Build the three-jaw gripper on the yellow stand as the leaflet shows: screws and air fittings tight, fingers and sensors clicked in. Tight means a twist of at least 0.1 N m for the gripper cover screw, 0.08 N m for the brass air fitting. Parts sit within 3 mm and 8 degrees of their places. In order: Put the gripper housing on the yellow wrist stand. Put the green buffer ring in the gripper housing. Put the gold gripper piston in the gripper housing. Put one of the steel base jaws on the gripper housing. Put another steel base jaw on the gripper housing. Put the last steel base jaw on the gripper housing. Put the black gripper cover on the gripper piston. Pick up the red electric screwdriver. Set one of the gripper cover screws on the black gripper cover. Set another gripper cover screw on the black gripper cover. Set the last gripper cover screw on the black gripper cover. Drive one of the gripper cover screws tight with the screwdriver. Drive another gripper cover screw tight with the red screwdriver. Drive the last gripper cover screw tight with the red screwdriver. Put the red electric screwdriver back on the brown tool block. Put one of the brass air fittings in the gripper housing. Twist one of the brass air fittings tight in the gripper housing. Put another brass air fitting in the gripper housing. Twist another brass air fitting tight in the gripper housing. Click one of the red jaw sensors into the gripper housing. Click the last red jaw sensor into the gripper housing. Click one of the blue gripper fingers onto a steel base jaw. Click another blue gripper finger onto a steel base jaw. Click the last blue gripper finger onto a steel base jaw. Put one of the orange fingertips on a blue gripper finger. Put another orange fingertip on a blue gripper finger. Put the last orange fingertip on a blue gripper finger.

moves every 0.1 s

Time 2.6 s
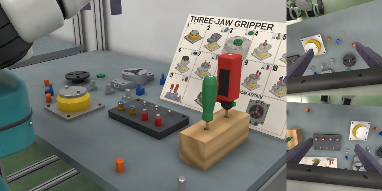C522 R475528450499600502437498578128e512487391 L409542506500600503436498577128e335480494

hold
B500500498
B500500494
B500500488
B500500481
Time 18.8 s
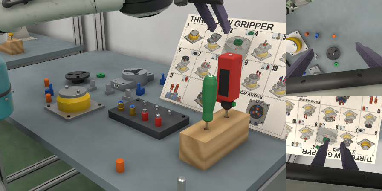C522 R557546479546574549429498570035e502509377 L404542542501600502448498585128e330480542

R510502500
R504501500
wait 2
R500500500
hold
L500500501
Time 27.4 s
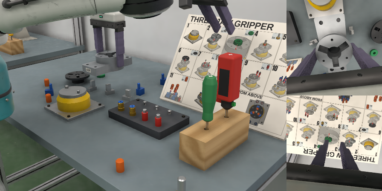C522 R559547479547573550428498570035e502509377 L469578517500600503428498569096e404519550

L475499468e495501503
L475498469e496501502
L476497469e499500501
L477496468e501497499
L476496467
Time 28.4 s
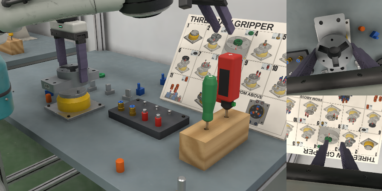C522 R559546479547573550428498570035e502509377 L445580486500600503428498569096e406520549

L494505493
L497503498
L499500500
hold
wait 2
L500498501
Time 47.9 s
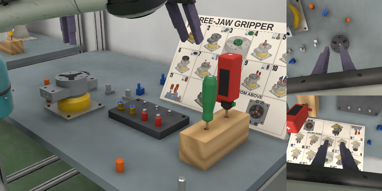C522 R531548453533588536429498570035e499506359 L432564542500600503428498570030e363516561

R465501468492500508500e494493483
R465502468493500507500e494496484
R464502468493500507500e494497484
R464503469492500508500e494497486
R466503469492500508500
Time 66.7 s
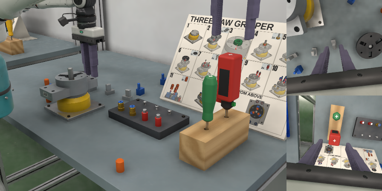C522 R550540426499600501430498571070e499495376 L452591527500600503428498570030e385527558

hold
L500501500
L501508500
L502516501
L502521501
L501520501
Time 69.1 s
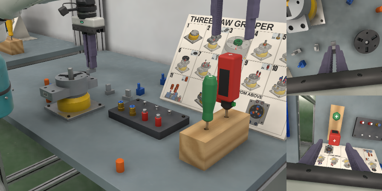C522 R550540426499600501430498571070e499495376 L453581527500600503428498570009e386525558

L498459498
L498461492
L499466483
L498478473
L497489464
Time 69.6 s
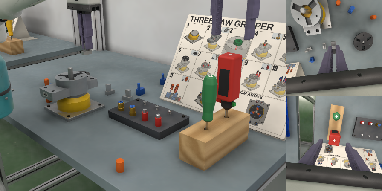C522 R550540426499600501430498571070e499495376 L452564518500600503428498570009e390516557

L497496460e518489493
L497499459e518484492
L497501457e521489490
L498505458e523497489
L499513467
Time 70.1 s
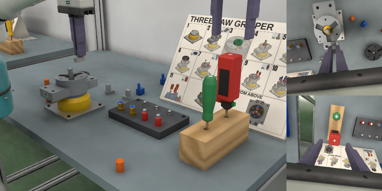C522 R550540426499600501430498571070e499495376 L450565496500600503428498570009e401511552

L498519478
L498518489
L499512497
hold
L500501500
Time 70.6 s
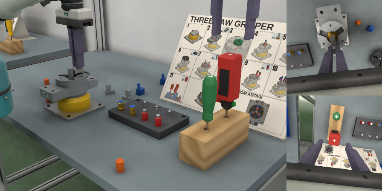C522 R550540426499600501430498571070e499495376 L449572491500600503428498570009e404515550

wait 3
L500500499
L500500498
L500502499
L501503500
L501502500
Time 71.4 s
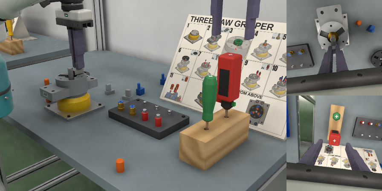C522 R550540426499600501430498571070e499495376 L449573491500600503428498570009e405515550

L501502500
L500503500
L500504500
L500505500
L500500500
hold
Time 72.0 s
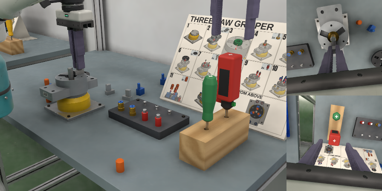C522 R550540426499600501430498571070e499495376 L449573491500600503428498570009e405516550

hold
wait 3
L499499500
L498498500
L498498500
hold
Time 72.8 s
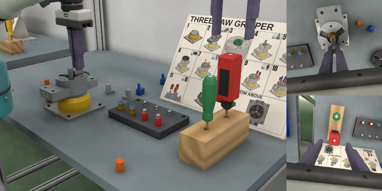C522 R550540426499600501430498571070e499495376 L449573491500600503428498570009e405515550

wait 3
L501500500
L501501500
L500503500
L500504500
L499504499
L500500500
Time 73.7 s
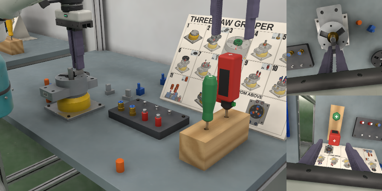C522 R550540426499600501430498571070e499495376 L449573491500600503428498570009e405516550

hold
hold
hold
hold
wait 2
L499501499
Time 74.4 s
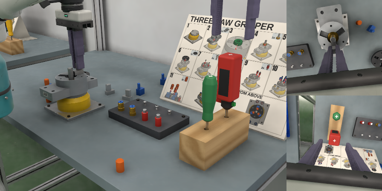C522 R550540426499600501430498571070e499495376 L449573491500600503428498570009e405516550

L499502499
hold
L500502500
L500502500
L500503500
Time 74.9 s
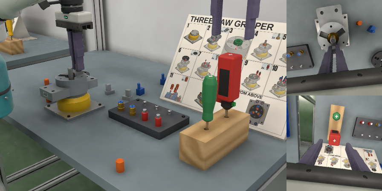C522 R550540426499600501430498571070e499495376 L449574491500600503428498570009e405516550

L500503500
L500503500
L500503500
L500503500
L500503500
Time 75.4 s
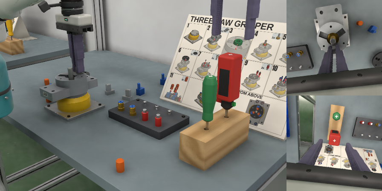C522 R550540426499600501430498571070e499495376 L449576491500600503428498570009e405517550

L500503500
L500503500
L500503500
L500504500
hold
L501503500
L500503500
L500503499
L499503499
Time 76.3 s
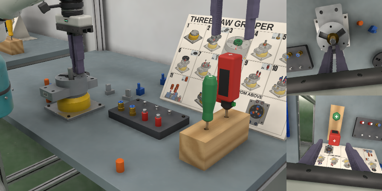C522 R550540426499600501430498571070e499495376 L449577491500600503428498570009e405518550

L499503500
L499503501
L500503501
hold
L501503501
hold
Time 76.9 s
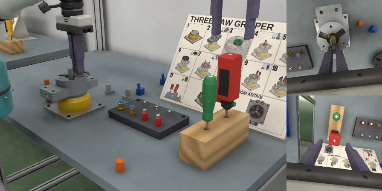C522 R550540426499600501430498571070e499495376 L449577491500600502428498570009e404518550

L502503500
hold
L501503499
L500503498
hold
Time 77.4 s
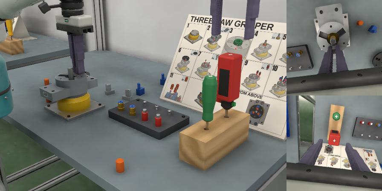C522 R550540426499600501430498571070e499495376 L449577491500600503428498570009e405518550

hold
L498502497
hold
L498503499
hold
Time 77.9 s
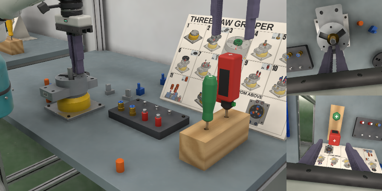C522 R550540426499600501430498571070e499495376 L449577491500600503428498570009e405518550

L498503500
L498503501
L498503502
L498503503
L499503503
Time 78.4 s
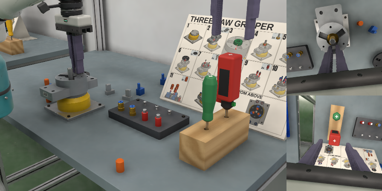C522 R550540426499600502430498571070e499495376 L448577491500600502428499570009e404518550

L500504503
L501504504
L502503504
hold
L501503502
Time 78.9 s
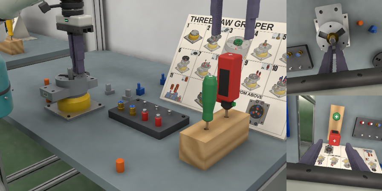C522 R550540426499600502430498571070e499495376 L449577491500600502428498570009e404518550

L502504501
L503503501
L503503500
L502503499
L503503498
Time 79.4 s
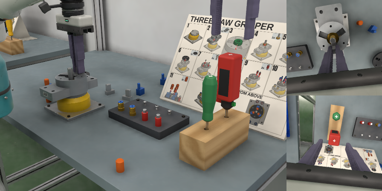C522 R550540426499600501430498571070e499495376 L449577491500600503428498570009e405518550

L502503498
L501503497
L500503497
L499503496
hold
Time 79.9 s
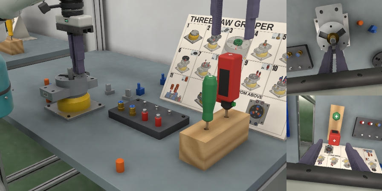C522 R550540426499600501430498571070e499495376 L449577491500600504428498570009e405518549

L498502496
L497503497
hold
L498503499
L498503500
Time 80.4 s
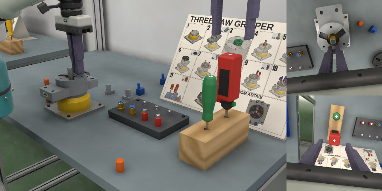C522 R550540426499600501430498571070e499495376 L449577491501600503428498570009e405518550

L498503501
L498503502
L499503502
hold
L501504501
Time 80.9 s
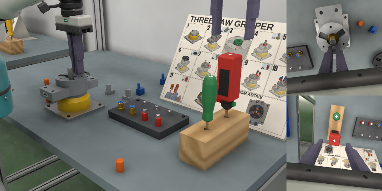C522 R550540426499600501430498571070e499495376 L448577491500600502428498570009e404518550

hold
L500503502
L501503502500501500500
L501503501500502500500
L501503500500501500500
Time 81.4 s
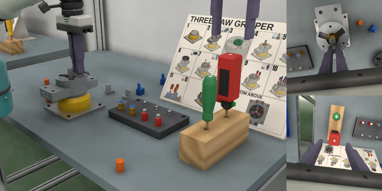C522 R550540426499600501430498571070e499495376 L449577491500600502429498571009e404518550

L500503500500498500500
L500504500500496500500
L500503500500498500500
L499503499500502500500
L499503499500504500500
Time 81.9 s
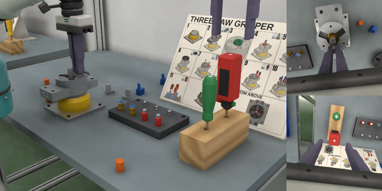C522 R550540426499600501430498571070e499495376 L449577491500600503429498570009e404518550

hold
L499504500500498500500
L499503500500496500500
hold
L499504500500502501500
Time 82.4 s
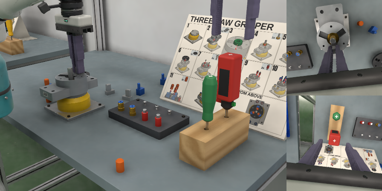C522 R550540426499600501430498571070e499495376 L449577491500600503427499569009e404518550

L499503499500504501500
L500503500
L500503500500499500500
L499504500500497500500
L500503499
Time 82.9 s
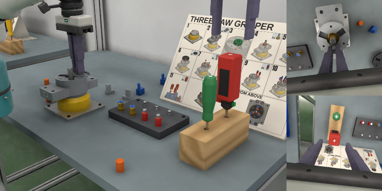C522 R550540426499600501430498571070e499495376 L449577491500600503428498569009e404518550

L500503499500500500500
L500504499500503500500
hold
L499503499500500500500
L499503499500498500500
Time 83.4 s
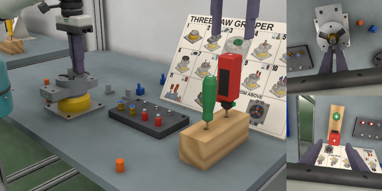C522 R550540426499600501430498571070e499495376 L449577491500600503429498570009e405518550

L499503499500497500500
L498503499500499501500
L498503499500503501500
L498503500500504500500
L498504501500501500500
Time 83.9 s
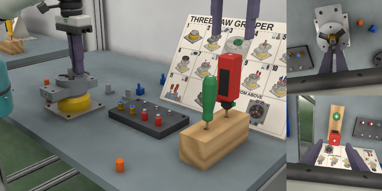C522 R550540426499600501430498571070e499495376 L449577491501600503430499571009e405518550

L499504502500498501500
L499503502500497501500
L499503503
L500504503500501500500
L501504502500503501500
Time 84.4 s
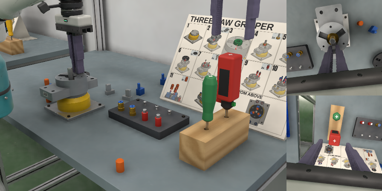C522 R550540426499600502430498571070e499495376 L449577491500600502429499570009e404519550

L502503502
L501503502501499500500
L501504501501497500500
L501503500
L501503499500500500500
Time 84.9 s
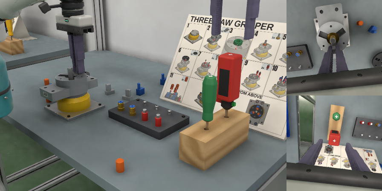C522 R550540426499600501430498571070e499495376 L449577491500600503428498569009e405518550

L501503499500503500500
L500503498
L499503498500500500500
L499503497499497500500
L498504497499497500500
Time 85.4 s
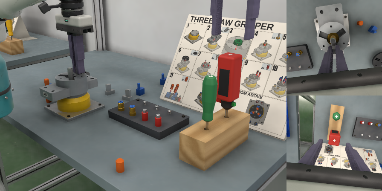C522 R550540426499600501430498571070e499495376 L449577491500600503427498569009e405518550

L498503497499500500500
L497503497500503500500
L498503499500504500500
L498503500499501501500
L498504500499498501500
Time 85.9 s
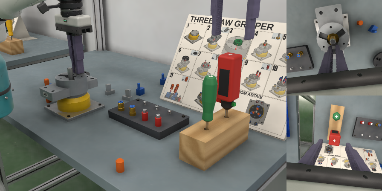C522 R550540426499600501430498571070e499495376 L449577491501600503429499570009e405519550

L497504501500497501500
L498503502
L498503502500502501500
L498504503500504501500
L499504503
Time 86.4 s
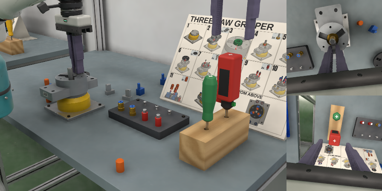C522 R550540426499600502430498571070e499495376 L448577491501600502429499571009e404519550

L500504504501498501500
L500503505501496501500
L501504504
L501504504501501500500
L501503503501504500500
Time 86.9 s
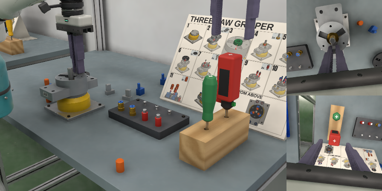C522 R550540426499600502430498571070e499495376 L449577491500600502429499570009e404519550

hold
L501503502501499500500
L502504501501497500500
L502503501501497500500
L501503500500500500500
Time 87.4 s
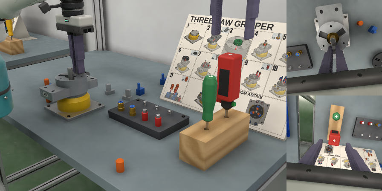C522 R550540426499600501430498571070e499495376 L449577491500600503428498569009e405519550

L501503500500503500500
L501503499500503500500
L500503499500500500500
L500503499500497500500
L499503499500497500500
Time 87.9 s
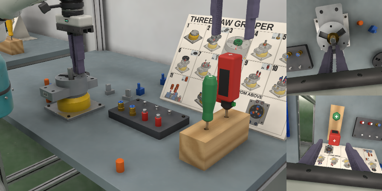C522 R550540426499600501430498571070e499495376 L449577491500600503428498569009e405519550

L499503499500500500500
L500503499500503500500
L499503499499503500500
hold
L498503499500498500500
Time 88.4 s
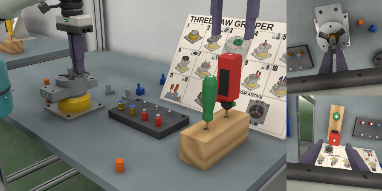C522 R550540426499600501430498571070e499495376 L449577491501600503429499570009e404519550

L499503499500497501500
hold
L499504500500502500500
L499503500500504500500
L500503500
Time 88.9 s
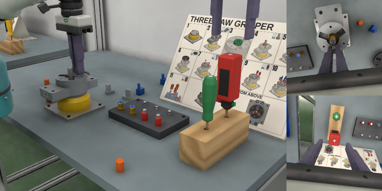C522 R550540426499600501430498571070e499495376 L449577491500600503429498571009e404519550

L500503500500499501500
L500503500500496500500
hold
L500504501500501500500
L500503500500504500500
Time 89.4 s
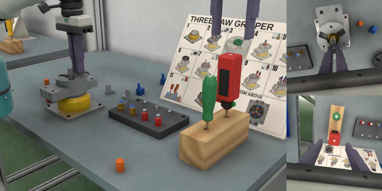C522 R550540426499600501430498571070e499495376 L449577491500600503428498570009e405519550

hold
L500503500500500500500
L500503500500497500500
L499503500500497500500
L499503501500500500500
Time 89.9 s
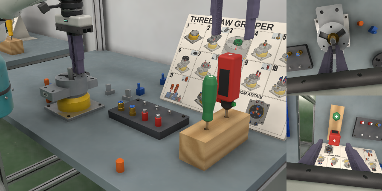C522 R550540426499600501430498571070e499495376 L449577491500600503427498569009e405519550

L499503501500503500500
L499503501500503501500
L499504501500501501500
L500503502500498500500
L500503502500496500500
